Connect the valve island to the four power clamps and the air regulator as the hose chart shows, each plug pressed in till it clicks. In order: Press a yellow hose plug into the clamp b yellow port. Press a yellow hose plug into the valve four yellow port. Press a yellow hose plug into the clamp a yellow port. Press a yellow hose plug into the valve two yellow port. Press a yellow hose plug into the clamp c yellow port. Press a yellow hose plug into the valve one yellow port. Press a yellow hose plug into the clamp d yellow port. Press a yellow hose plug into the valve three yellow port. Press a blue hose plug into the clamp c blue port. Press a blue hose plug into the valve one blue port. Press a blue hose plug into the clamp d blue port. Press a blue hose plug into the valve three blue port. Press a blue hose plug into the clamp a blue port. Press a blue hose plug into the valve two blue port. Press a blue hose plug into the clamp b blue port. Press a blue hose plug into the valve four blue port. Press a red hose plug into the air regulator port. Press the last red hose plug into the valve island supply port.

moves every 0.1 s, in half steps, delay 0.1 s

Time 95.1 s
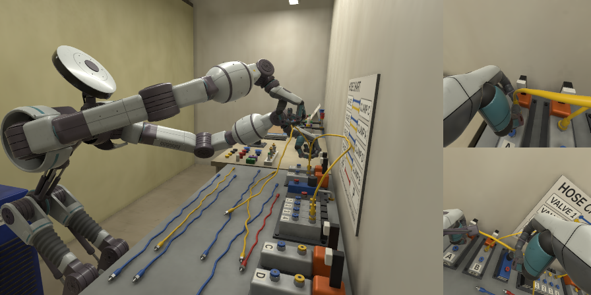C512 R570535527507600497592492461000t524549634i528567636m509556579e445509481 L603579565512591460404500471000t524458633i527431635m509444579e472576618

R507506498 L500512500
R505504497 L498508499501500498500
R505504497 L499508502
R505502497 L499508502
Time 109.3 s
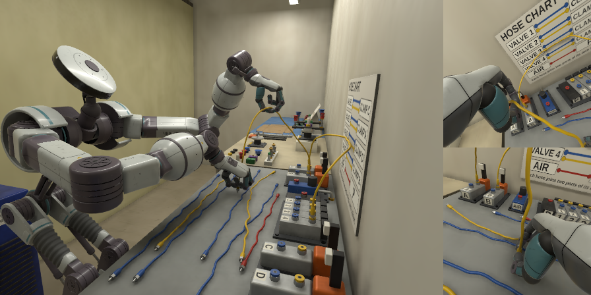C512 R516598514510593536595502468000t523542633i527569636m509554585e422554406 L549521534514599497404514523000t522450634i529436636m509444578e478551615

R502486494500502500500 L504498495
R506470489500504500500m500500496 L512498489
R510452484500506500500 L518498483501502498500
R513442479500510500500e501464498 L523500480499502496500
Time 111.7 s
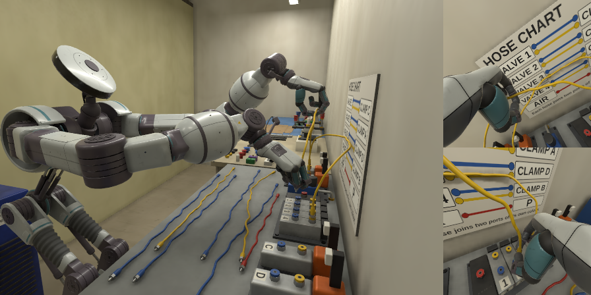C512 R558573454540590519545499411000t523542633i527569636m509556578e426540410 L585520506525597492408526530000t522450634i529436636m509444578e482542586

hold
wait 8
Rt503510496i502489493
hold
hold
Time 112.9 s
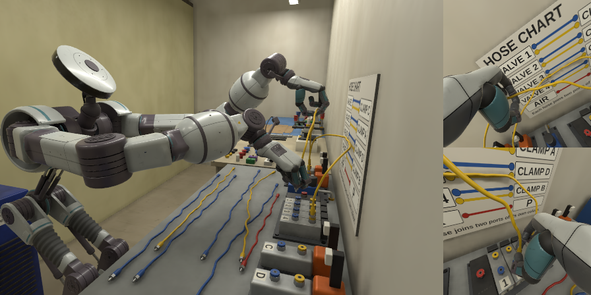C512 R558573454540590519545499411000t524542633i527569636m509556578e426540410 L585520506525597492408526530000t522450634i529436636m509444578e482542586

hold
hold
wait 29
Rt504510496
hold
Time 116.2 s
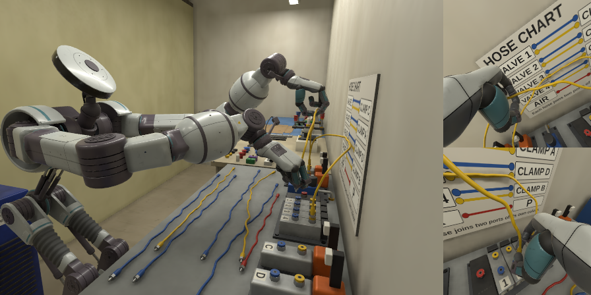C512 R558573454540590519545499411000t524542633i527569636m509556578e426540410 L585520506525597492408526530000t522450634i529436636m509444578e482542586

hold
hold
hold
hold
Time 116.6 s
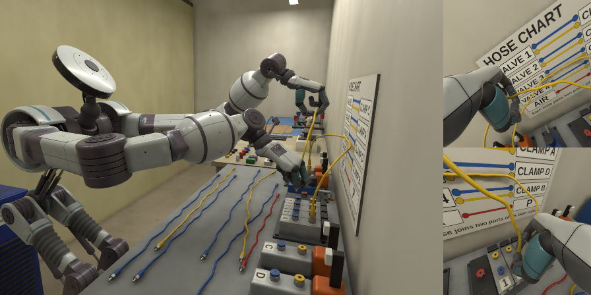C512 R558573454540590519545499411001t526541633i527569635m509556578e426540410 L585520506525597492408526530000t522450634i529436636m509444578e482542586

hold
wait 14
Rt500511496
hold
R507502498 L505500497
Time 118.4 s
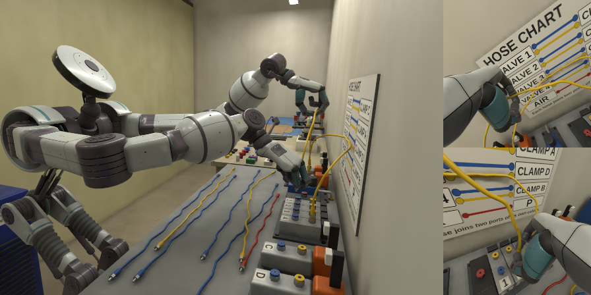C512 R558573454540590519545499411000t525542633i527569636m509556578e426540410 L585520506525597492408526530000t522450634i529436636m509444578e482542586

R519506494 L515506494
R533510490 L523512493
R542514487 L532516492
R544516487503500499500e517502525 L535514491
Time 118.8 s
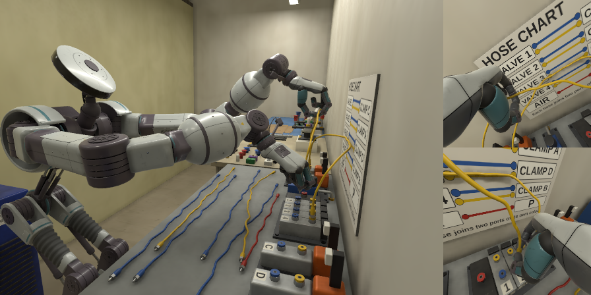C512 R564574453539590519545499411000t524542633i527569636m509556578e429541414 L588522505525597492408526530000t522450634i529436636m509444578e482541582

R538516487 L530512491
R527516490 L522510492
R514518496 L515508494
R504518499 L513506498
